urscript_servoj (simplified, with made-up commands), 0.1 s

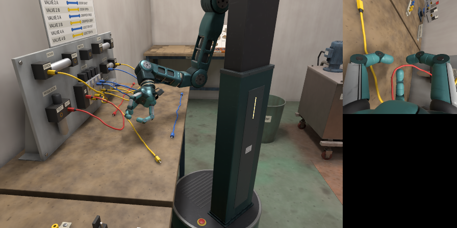R joints -74 9 103 49 -102 13, 47 478 901, -35 81 -46, 66 57 49, 32, tips 0 -25 136, 21 12 137, -21 12 136. Torso joints 675. Base. Camera -690 864 1290, 71 -56 -42, -62 -78 -2
servoj([-1.2896, 0.1575, 1.7962, 0.8529, -1.7730, 0.2253])
rq_move(199)
set_thumb([0.000, -0.025, 0.136])
set_index([0.021, 0.012, 0.137])
set_middle([-0.021, 0.012, 0.136])
set_torso([0.675])
set_base([0.000, 0.000, 0.0000])

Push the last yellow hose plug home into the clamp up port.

servoj([-1.3700, 0.2139, 1.7267, 0.7946, -1.8247, 0.1482])
set_thumb([0.000, -0.024, 0.137])
set_middle([-0.022, 0.012, 0.137])
set_base([0.000, 0.000, 0.0001])
